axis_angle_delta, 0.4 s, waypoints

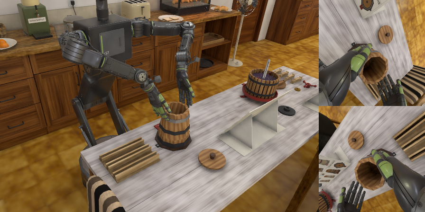R 530 36 1003, 13 92 -38, 40 -40 -82, 24, tips 56 104 75, 27 143 96, 5 142 113, -18 133 109, -40 123 85. L 522 109 1005, 29 -90 -32, -37 -42 83, 29, tips 55 -104 75, 27 -144 97, 5 -153 102, -17 -135 107, -40 -123 85. Base. Camera 1242 -771 1679, -58 60 -55, 70 72 4

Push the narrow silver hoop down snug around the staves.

right position: 0.0 -0.2 0.0; rotation: 0.94 0.32 0.12 0.8; gripper: 2.6; thumb: 0.0 0.0 0.0; index: 0.0 0.0 0.1; middle: -0.1 0.5 -0.5; ring: 0.0 1.2 -1.0; little: 0.0 0.0 0.0
left position: 0.1 0.6 0.0; rotation: -0.78 0.46 0.42 0.1; gripper: 3.0; thumb: 0.0 0.0 0.0; index: 0.0 0.1 0.0; middle: 0.0 0.0 0.0; ring: 0.0 -0.9 -0.9; little: 0.0 0.0 0.0
base: 0.0 0.0 0.0
